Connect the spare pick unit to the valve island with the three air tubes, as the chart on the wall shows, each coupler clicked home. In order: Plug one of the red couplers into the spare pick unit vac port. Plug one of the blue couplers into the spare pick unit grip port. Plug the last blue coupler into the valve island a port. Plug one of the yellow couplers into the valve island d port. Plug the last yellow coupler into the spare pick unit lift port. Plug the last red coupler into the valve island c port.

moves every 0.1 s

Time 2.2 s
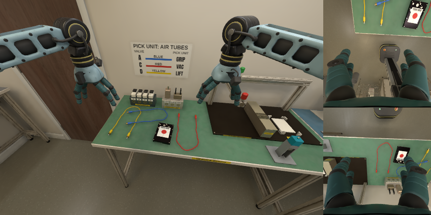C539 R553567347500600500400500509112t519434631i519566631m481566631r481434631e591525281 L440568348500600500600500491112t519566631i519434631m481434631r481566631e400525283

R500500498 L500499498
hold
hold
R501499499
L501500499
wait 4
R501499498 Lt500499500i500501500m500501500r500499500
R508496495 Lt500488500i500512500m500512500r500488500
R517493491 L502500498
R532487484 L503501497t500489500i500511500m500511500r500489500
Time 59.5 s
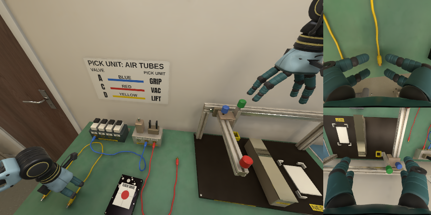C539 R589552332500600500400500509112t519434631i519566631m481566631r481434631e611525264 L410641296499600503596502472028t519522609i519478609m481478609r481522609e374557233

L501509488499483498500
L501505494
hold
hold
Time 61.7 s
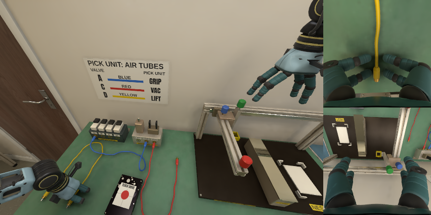C539 R589553332500600500400500509112t519434631i519566631m481566631r481434631e611525264 L410656295501600503598500480019t519517609i519482609m481482609r481519609e374558241

Lt500495500i500505500m500505500
Lt500495500i500505500r500496501
Lt500495500i500505500m500504501r500496501
Lt500495500i500505500m500504501r500496501
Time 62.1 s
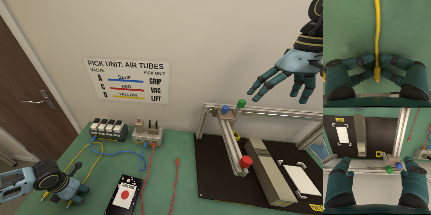C539 R589553332500600500400500509112t519434631i519566631m481566631r481434631e611525264 L410656295501600502598500480007t519511609i519488609m481486608r481516608e374558242

Lt500495500i500505500m500504501r500496501
Lt500495500i500505500m500499501r500501501
Lt500495500i500505500
Lt500499499i500501499m500501500r500499500
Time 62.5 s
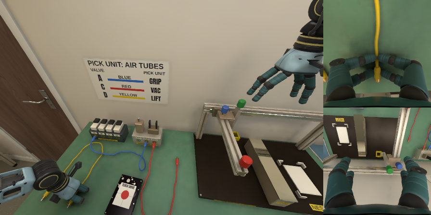C539 R589553332500600500400500509112t519434631i519566631m481566631r481434631e611525264 L410656295501600503598500480001t519508610i519491610m481487609r481515609e374558242

Lt500494495i500509493m500509495r500491495
Lt500490491i500515487m500515489r500485489
Lt500487489i500519483m500518485r500482485
Lr500483486
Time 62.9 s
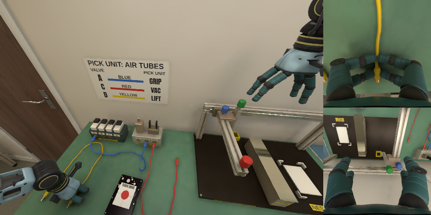C539 R589552332500600500400500509112t519434631i519566631m481566631r481434631e611525264 L410657295501600503598500480000t519507609i519492609m481489607r481512607e374558241

Lt500488490i500517484
Lr500484487
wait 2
L500495499
L500487499
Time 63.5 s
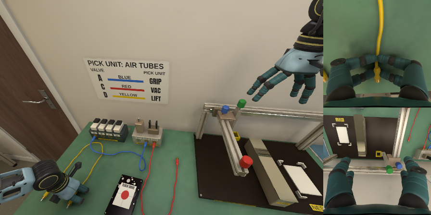C539 R589552332500600500400500509112t519434631i519566631m481566631r481434631e611525264 L410656295501600503598500480000t519507609i519492608m481489607r481512607e374558241

L501472502500504500500
L503461505500510500500e501500484
L506458511500522500500
L510463517500533500500
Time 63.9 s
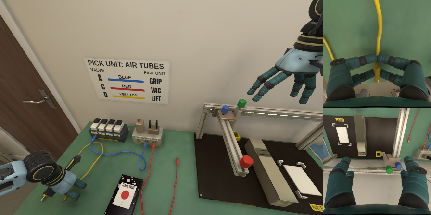C539 R589552332500600500400500509112t519434631i519566631m481566631r481434631e611525264 L411644297501600503594500466000t519507608i519492608m481489607r481512607e374558237

L512475524500544500500
L514486528500550500500
L515494530500553500500
L516497530500554500500
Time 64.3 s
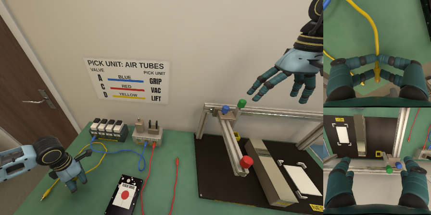C539 R589552332500600500400500509112t519434631i519566631m481566631r481434631e611525263 L416640306502600502562500421000t519507608i519492608m481489607r481512607e374558244

L516498530500555500500
L516499529500555500500
L516499530501555500500
L516499530501555500500
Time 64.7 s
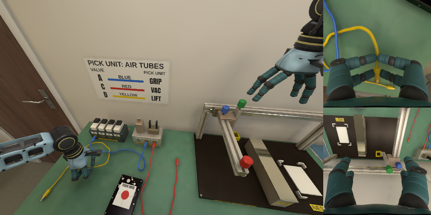C539 R589552331500600500400500509112t519434631i519566631m481566631r481434631e611525263 L421640316503600500504500400000t519507608i519492608m481489607r481512607e377558257

L516499530501555499500e513500537
L516499530500555500500e515498537
L516499530500555500500e516496536
L516499529500555500500
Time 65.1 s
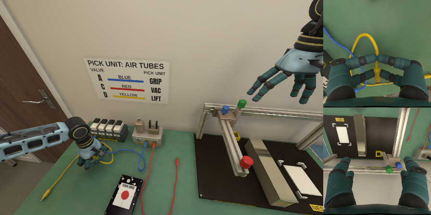C539 R589552331500600500400500509112t519434631i519566631m481566631r481434631e611525263 L426640326502600498445499416000t519507608i519492609m481489607r481512607e381558268

L516499530501555500500
L516499530501555500500
L516499530501555500500
L516499529500554500500
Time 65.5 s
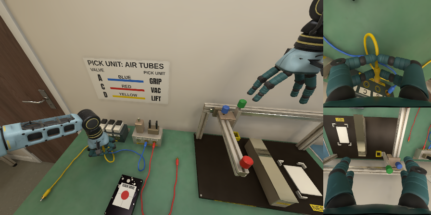C539 R589552331500600500400500509112t519434631i519566631m481566631r481434631e611525263 L431640336501600497407500464000t519507608i519492609m481489608r481512607e387558278

L515501527500550500500
L513504524500543500500e521502523
L510512518501531500500e519504520
L507520511501520500500e515506514
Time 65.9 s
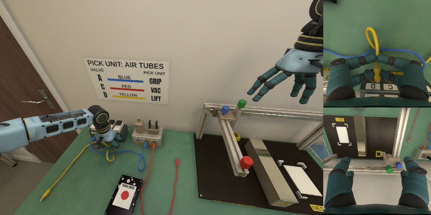C539 R589552331500600500400500509112t519434631i519566631m481566631r481434631e611525263 L434641343499600496400500506000t519506608i519492609m481489608r481512607e394559286

L503523505
L501520502
L500513500
L500506499
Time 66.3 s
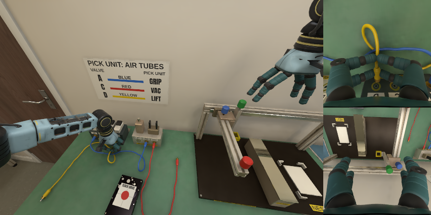C539 R589553331500600500400500509112t519434631i519566631m481566631r481434631e611525263 L435649345499600497401500515000t519506608i519492609m481489608r481512607e397562289

hold
hold
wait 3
L501499500
L502499502500501499500
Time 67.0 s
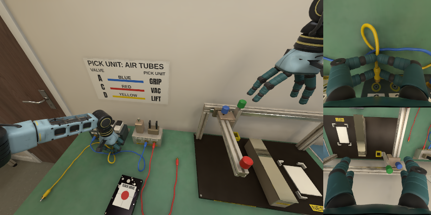C539 R589553331500600500400500509112t519434631i519566631m481566631r481434631e611525263 L435649345499600497401500515000t519506608i519492609m481489608r481512607e397562289

L503499503
L504499504
L503499505
L502499505
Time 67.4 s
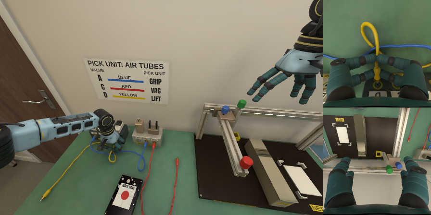C539 R589553331500600500400500509112t519434631i519566631m481566631r481434631e611525263 L436649347500600497401501516000t519506608i519492609m481489608r481512607e398563290

L501499505
L501499505
L501499505
L501500506
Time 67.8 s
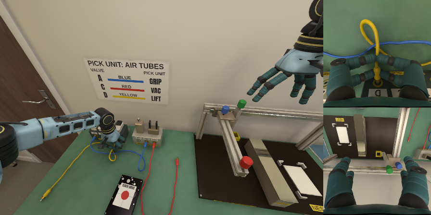C539 R589553331500600500400500509112t519434631i519566631m481566631r481434631e611525263 L437649349500600497401500516000t519506608i519492609m481489608r481512607e399563291

L501500507
L501500508
L502500508
L502500509
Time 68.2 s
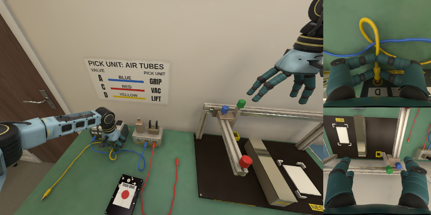C539 R589553332500600500400500509112t519434631i519566631m481566631r481434631e611526264 L437649351500600497401500516000t519506608i519492609m481489608r481512607e400564293

L502500511
L502499512
hold
L500500500
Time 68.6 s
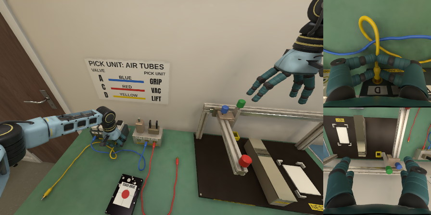C539 R589553332500600500400500509112t519434631i519566631m481566631r481434631e611526265 L437649353500600497401500516000t519506608i519492609m481489608r481512607e402564294

hold
hold
hold
hold
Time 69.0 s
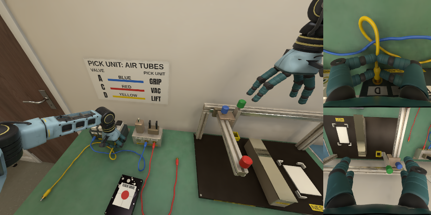C539 R589553332500600500400500509112t519434631i519566631m481566631r481434631e611526264 L437649351500600497401500516000t519506608i519492609m481489608r481512607e401564292

L501500502
hold
L501499500
L501499497
L500500496
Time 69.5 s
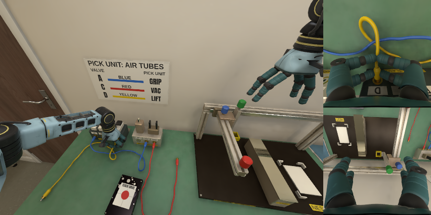C539 R589553332500600500400500509112t519434631i519566631m481566631r481434631e611525263 L437649351500600497401500516000t519506608i519492609m481489608r481512607e400564292

hold
hold
hold
hold
hold
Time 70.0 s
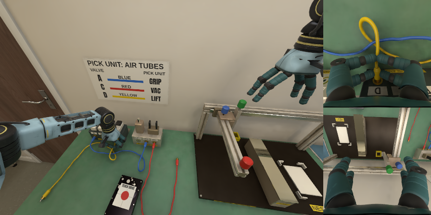C539 R589553331500600500400500509112t519434631i519566631m481566631r481434631e611525262 L437649350500600497401500516000t519506608i519492609m481489608r481512607e400563291

L500500498499500501500t500490491i500515485m500516487r500485488
Lt500498496i500507492m500508493r500493494
Lt500510500i500493499m500496500r500504500
L501499498t500513501i500486501m500490502r500510502
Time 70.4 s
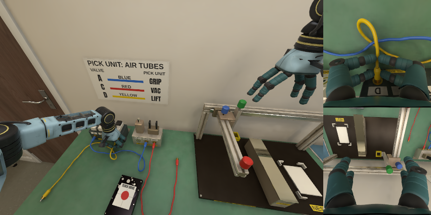C539 R589553331500600500400500509112t519434631i519566631m481566631r481434631e611525263 L437649350499600496401500516005t519511607i519490607m481487607r481514607e400564292

L500494499t500515502i500484501m500489502r500510502
L500488499500499500500t500509501i500489501r500509502
L498479498500496500500t500503501i500496501r500504501
L495475494500492500500m500499500r500501500
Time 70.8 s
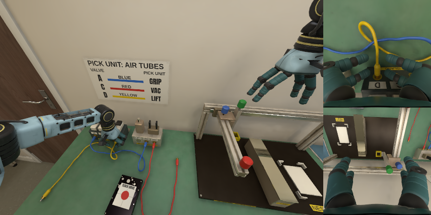C539 R589553331500600500400500509112t519434631i519566631m481566631r481434631e611525263 L437644350499600496401500513029t519522609i519477609m481478609r481523609e400562291

L487477487500480500500r500499500
L478484480500467501500
L469492472500453501500e472492472
L463496466500443500500
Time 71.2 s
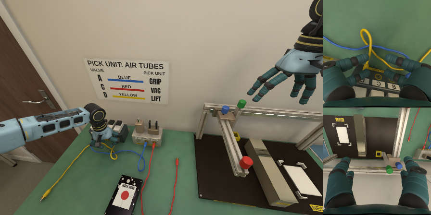C539 R589553331500600500400500509112t519434631i519566631m481566631r481434631e611525263 L429639344500600497403499475028t519522610i519478610m481478609r481522609e392559285

L459499461500436500500
L457499460500433500500
L457499459500433500500
L457499460500433501500
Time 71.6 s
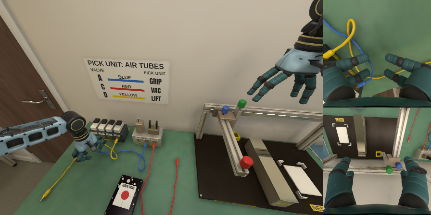C539 R589552331500600500400500509112t519434631i519566631m481566631r481434631e611525263 L418639333502600498438500421028t519522610i519478610m481478609r481522609e382558270

L458499459500433501500
L457500460499432501500
L457499460500432500500
L457499460500432500500
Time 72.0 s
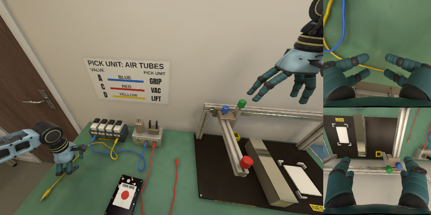C539 R589552331500600500400500509112t519434631i519566631m481566631r481434631e611525263 L402639318502600500520500402028t519522610i519478610m481478609r481522609e376558253

L458499460500433500500
Re500500501 L458499460500434500500e497498451
L460500461499437501500e500501455
L464502465500442501500e502502461
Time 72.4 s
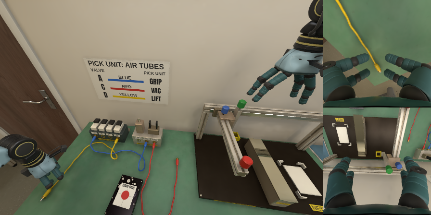C539 R589553331500600500400500509112t519434631i519566631m481566631r481434631e611526264 L388639306501600502581500441028t519522610i519478610m481478609r481522609e374557236

L472507472500454501500
L481510480500467500500
L489509488500481500500
hold
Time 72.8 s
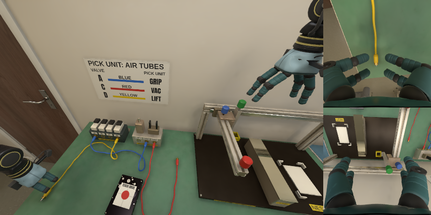C539 R589553332500600500400500509112t519434631i519566631m481566631r481434631e611526264 L382642300501600502596500474028t519522610i519478610m481478609r481522609e375557229

hold
hold
hold
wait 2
L500507500
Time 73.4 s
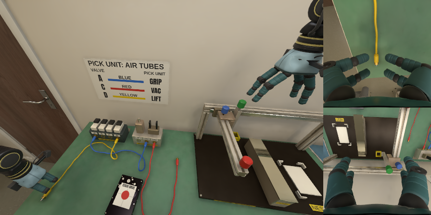C539 R589553332500600500400500509112t519434631i519566631m481566631r481434631e611526264 L381642300500600502597500475028t519522610i519478610m481478609r481522609e375557228

L499516501
L499526501
L499531501
L499530500
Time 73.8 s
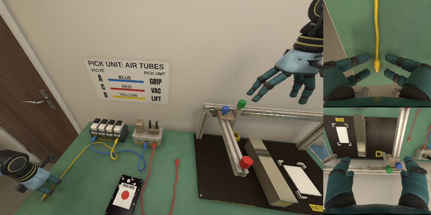C539 R589553332500600500400500509112t519434631i519566631m481566631r481434631e611526264 L381651300500600502597500475028t519522610i519478610m481478609r481522609e374557232

L500525499
L500517498
L500511498t500495500i500506500m500505500r500495500
hold
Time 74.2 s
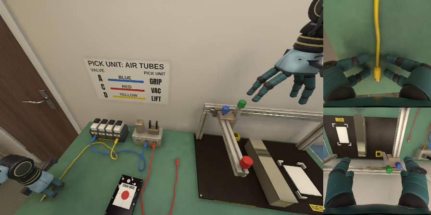C539 R589553331500600500400500509112t519434631i519566631m481566631r481434631e611526264 L381657300500600502597500475023t519519610i519480610m481479609r481520609e374558236

Lt500495499i500506499m500505500r500495500
Lt500495499i500506499m500505500r500495500
L500502499t500495500i500505500r500495501
Lt500495500i500505500m500504500
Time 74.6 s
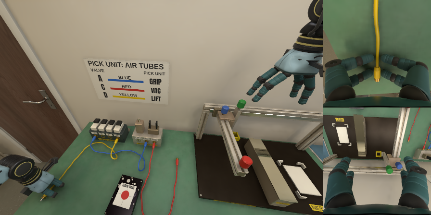C539 R589553332500600500400500509112t519434631i519566631m481566631r481434631e611526264 L381657300500600502597500475010t519513609i519487609m481484608r481515608e374558237

Lt500495500i500505500m500504501r500496501
Lt500495500i500505500m500504501r500496501
Lt500495500i500505500m500499500r500500501
Lt500495500i500505500m500499500
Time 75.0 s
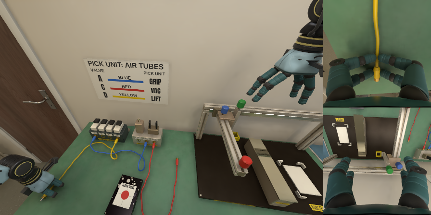C539 R589553332500600500400500509112t519434631i519566631m481566631r481434631e611526264 L381657300500600502597500475002t519509609i519491610m481486609r481513609e374558237

Lt500495499i500506499r500501500
Lt500497498i500504497m500504498r500496498
Lt500493494i500511491m500512493r500489493
Lt500489489i500517484m500518486r500483486
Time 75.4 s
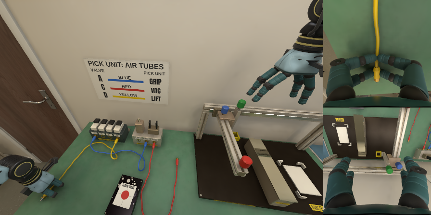C539 R589553332500600500400500509112t519434631i519566631m481566631r481434631e611526264 L381657300500600502597500475000t519507609i519492609m481487608r481512608e374558237

Lt500488489i500518483m500518485r500482485
Lm500517486r500483486
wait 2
L500494499
L501487499
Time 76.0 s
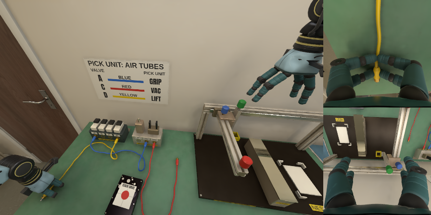C539 R589553332500600500400500509112t519434631i519566631m481566631r481434631e611526264 L381657300500600502597500475000t519507608i519492608m481488607r481511607e374558237

L505473498500504500500
L512462497500509500500
L525459494501520501500e503500478
L539462493501531501500
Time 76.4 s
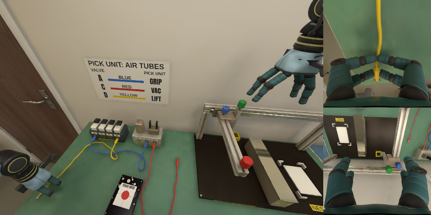C539 R589553331500600500400500509112t519434631i519566631m481566631r481434631e611526264 L384647299500600503594501466000t519507608i519493608m481488607r481511607e375557230

L551474493501541502500
L559485494501548503500
L564493495502552503500
L566497498502553502500
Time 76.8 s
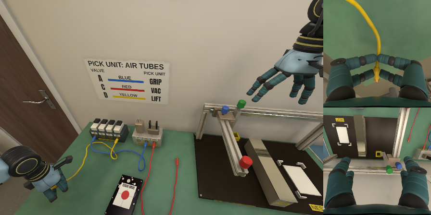C539 R589553332500600500400500509112t519434631i519566631m481566631r481434631e611526264 L401640298498600505566505425000t519507608i519493608m481488607r481511608e375556230

L567498501503554501500
L566499505503554500500
L565499510503554500500
L564500515503553500500
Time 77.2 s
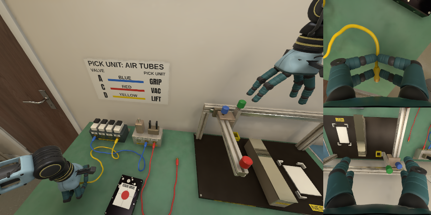C539 R589553332500600500400500509112t519434631i519566631m481566631r481434631e611526264 L423640300501600508511508401000t519507608i519493608m481488607r481511608e374557243

L561500521504553499500
L559499525504553498500
L556499531504553498500e521506560
L553499537504554497500e525502559
